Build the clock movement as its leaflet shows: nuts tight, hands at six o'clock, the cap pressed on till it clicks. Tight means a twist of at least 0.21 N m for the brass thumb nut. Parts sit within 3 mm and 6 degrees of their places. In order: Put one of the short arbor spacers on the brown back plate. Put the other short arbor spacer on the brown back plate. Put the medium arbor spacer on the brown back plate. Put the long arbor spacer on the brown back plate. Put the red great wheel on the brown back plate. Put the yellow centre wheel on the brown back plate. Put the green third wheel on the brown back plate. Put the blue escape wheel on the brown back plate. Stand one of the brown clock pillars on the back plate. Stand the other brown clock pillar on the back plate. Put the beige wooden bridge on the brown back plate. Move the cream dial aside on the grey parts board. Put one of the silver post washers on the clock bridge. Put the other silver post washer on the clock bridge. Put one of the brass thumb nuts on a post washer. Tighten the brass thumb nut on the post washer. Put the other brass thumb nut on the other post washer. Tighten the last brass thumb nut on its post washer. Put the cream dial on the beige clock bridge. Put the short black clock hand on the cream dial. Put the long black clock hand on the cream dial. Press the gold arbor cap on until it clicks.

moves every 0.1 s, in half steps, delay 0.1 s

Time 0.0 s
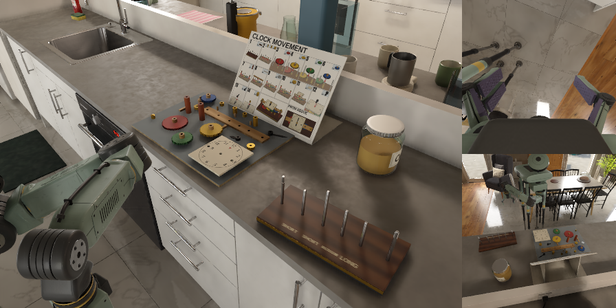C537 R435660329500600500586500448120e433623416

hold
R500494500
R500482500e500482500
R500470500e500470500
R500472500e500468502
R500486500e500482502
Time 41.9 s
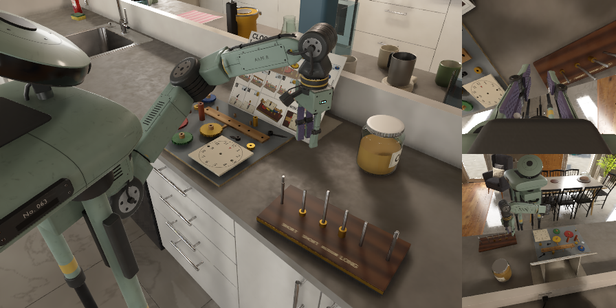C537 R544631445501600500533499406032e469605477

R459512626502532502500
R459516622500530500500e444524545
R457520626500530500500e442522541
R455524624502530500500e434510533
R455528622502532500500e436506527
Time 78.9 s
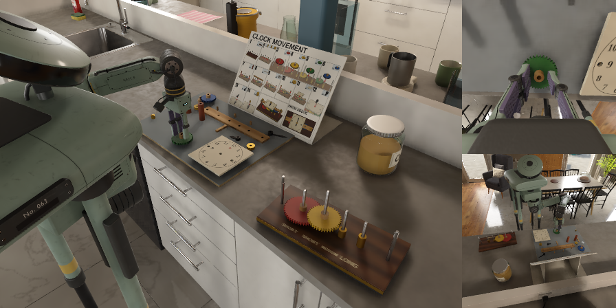C537 R450667508500600500571500429033e366622482

R500500500500500500476
hold
hold
hold
hold
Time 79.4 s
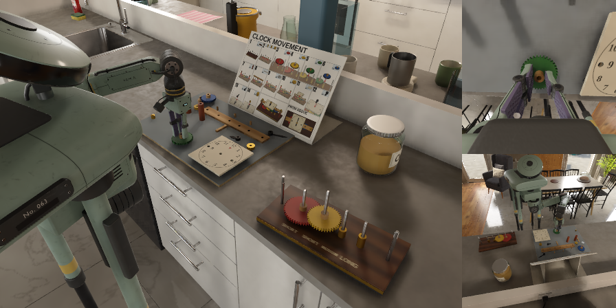C537 R450667508500600500571500429019e366622482

hold
hold
hold
hold
hold
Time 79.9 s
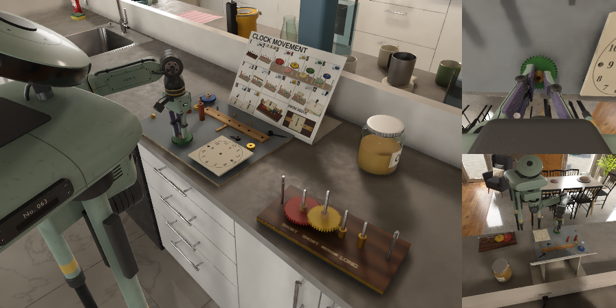C537 R450667508500600500571500429017e366622482

R498482500
R502462496500498500500e504476494
R522444478500496500500e520460498
R548438458500494500500e538452506
R569446439500492500500e552448512
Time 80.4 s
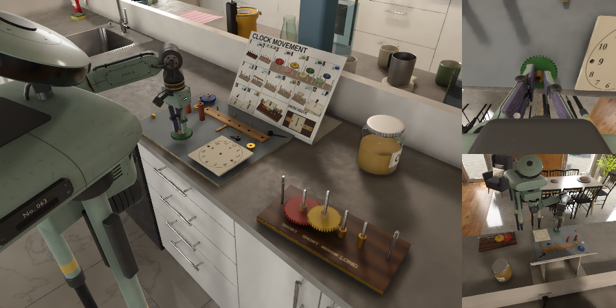C537 R452660506500600500572500430017e367618481

R577462431498492500500e558450513
R581468425498492500500e568468525
R581472425500492500500e574484533
R579474423500492498500e580494537
R577476423498492498500e584494531
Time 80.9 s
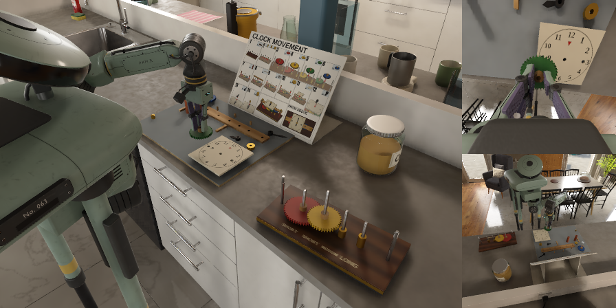C537 R472649488499600500577501436017e384607487

R575476423498492498500e590496529
R575478427500492500500e594490521
R577478427500492500500e600492517
R579478425500492498500e608496511
R579480425498492498500e614504507
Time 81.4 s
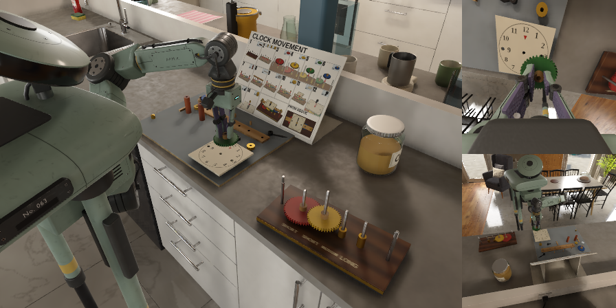C537 R492642468499600500581501442017e409605493

R579482423498492498500e612498495
R577480425500494500500e612500489
R569478433500494498500e598494479
R550484448500494498500
R528492468
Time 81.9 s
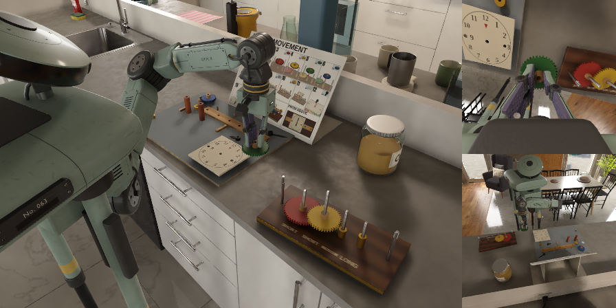C537 R513637448499600500585501447017e439604491

R512498484
R504500496
hold
hold
B501501499
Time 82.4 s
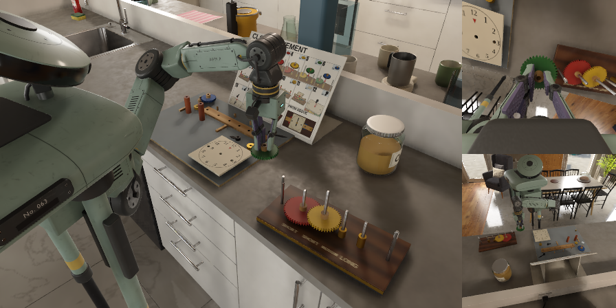C537 R517636443500600500586500449017e443602489

B506501491
B514501475
B523501458
B531502445
B535502438
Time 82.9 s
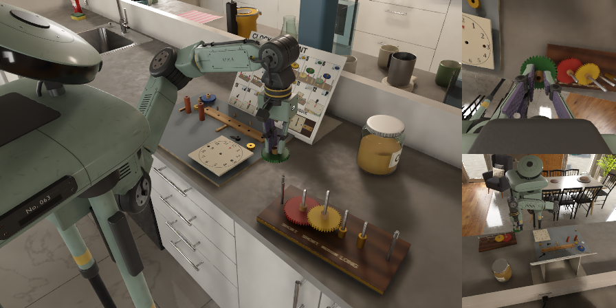C537 R526635438500600500581500441017e453602490

B534501439
B531501444
B523501457
B514501474
hold
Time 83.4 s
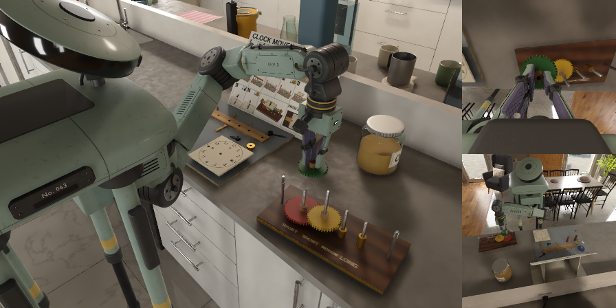C537 R546636424500600500568500427017e487602488

hold
hold
hold
hold
hold
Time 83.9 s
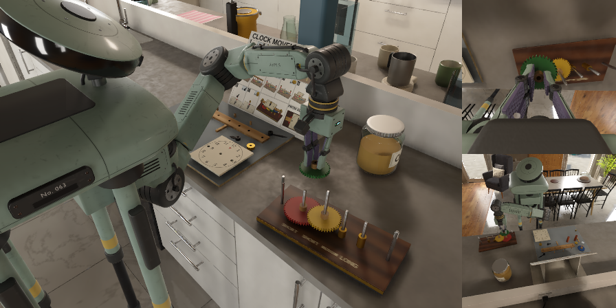C537 R546636423500600500568500426017e489602487

hold
R508488482500498500500e522506488
R520478462500496500500e546508470
R535468436500494500500e559490445
R545468414500492500500e563478425
R547486406500490498500e577500421
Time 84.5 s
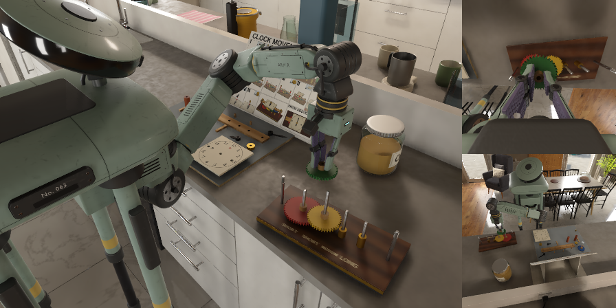C537 R550631416500600500570500428017e497602481

R547516412500490498500
R535544438500492500500
R520554464500494498500
R508546486498496498500
R502530498
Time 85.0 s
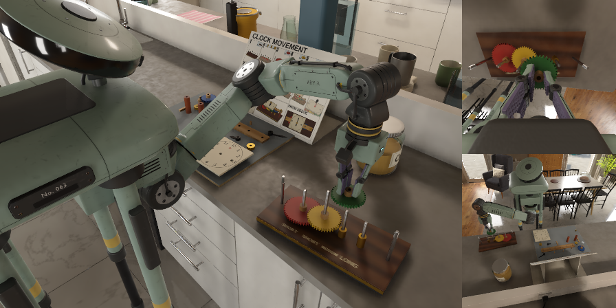C537 R560636397499600501575501434017e512604466

R502514500
hold
R502502498
hold
hold
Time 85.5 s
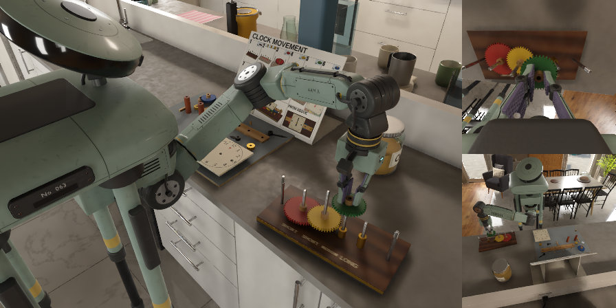C537 R561641396500600500575500434017e512607467

hold
hold
hold
R500500498
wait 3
R498502502
R498506502
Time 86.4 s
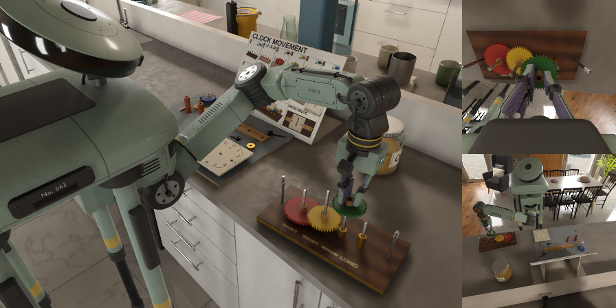C537 R561641396500600500575500434017e513607467

R498508502
R500510500
R500510500
R500510500
hold
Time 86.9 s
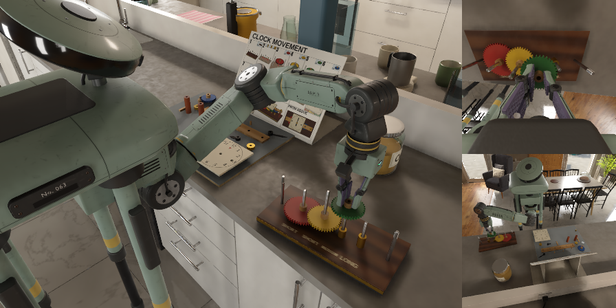C537 R561643396500600500575500434017e513608468

hold
hold
R500514500
R500530500
R502546500
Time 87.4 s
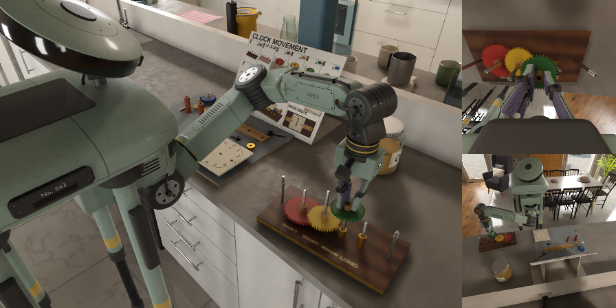C537 R561645396500600500575500434017e513608469

R502552500e502516512
R500548500
R500538500
R500524500
R500514498500500500514
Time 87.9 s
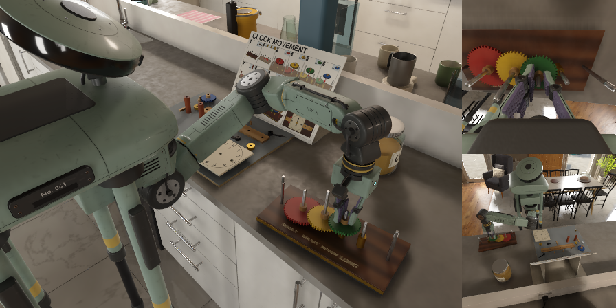C537 R561657396500600500575500434017e514613471

R500506498500500500512
hold
hold
hold
hold
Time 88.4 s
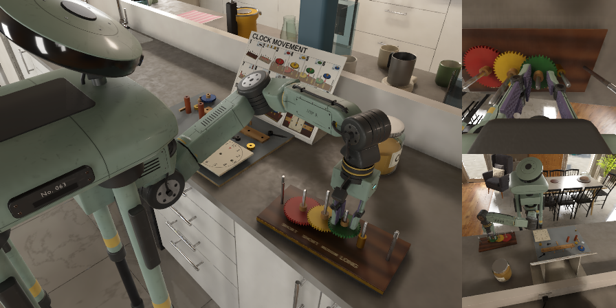C537 R561658396500600500575500434029e514614471

R498478500
R496452502500500500504
R496416502500504500500
R496396506500506500500e486454480
R490396516500506500500e480454486
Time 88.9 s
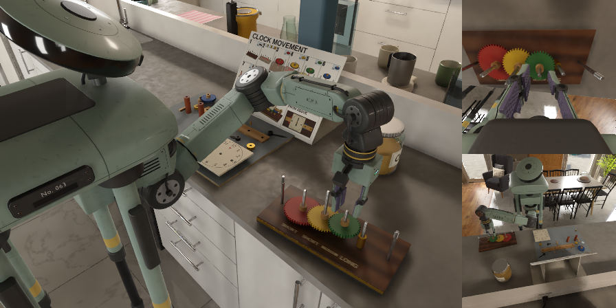C537 R560645396500600500574500433033e513610470

R480416532502508500500e474466504
R465454568502508500500e460490544
R453488600500508500500e443512577
R445510618500510500500e431530595
R445518616500510502500e429538589
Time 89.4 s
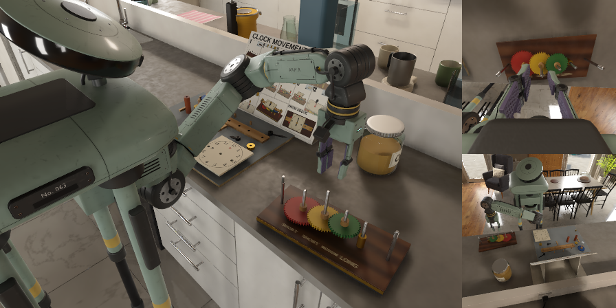C537 R552631413501600500569499428033e503605477

R445522618500510502500e415532585
R443522623502510502500e397520577
R443518625502510502500e379504565
R447514622500510502500e384508553
R445512620500510502500e382506541
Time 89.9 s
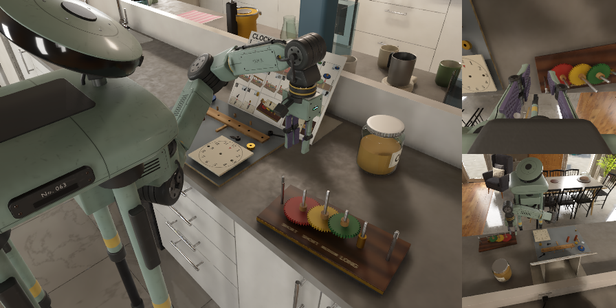C537 R537636445501600500562499422033e478611499

R439516621502510502500e372502531
R437516623502510502500e374504521
R439516623502510500500e380504509
R441516621502510500500e390502499
R439512621502510502500e398502493
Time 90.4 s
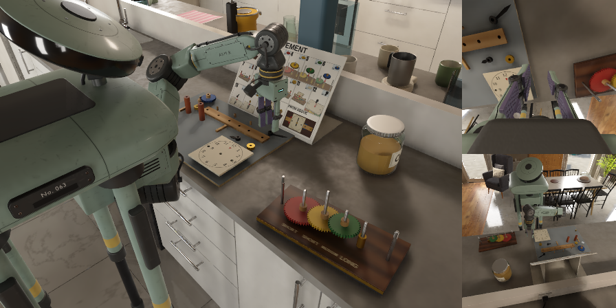C537 R521640477501600500554499416033e446613507

R443512617500510502500e416502489
R447514616500510500500e426502487
R445514620502510500500e434502485
R441512621502510500500e442498481
R439512621502510500500e454508488
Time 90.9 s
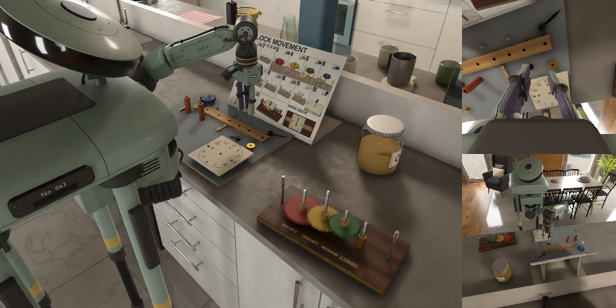C537 R506644509500600499546499411033e423615504

R441514619502510500500e468520498
R441516621502510502500e476504494
R441516623502510502500e486494492
R439514621502510500500e494504498
R439514621502510500500e504516508
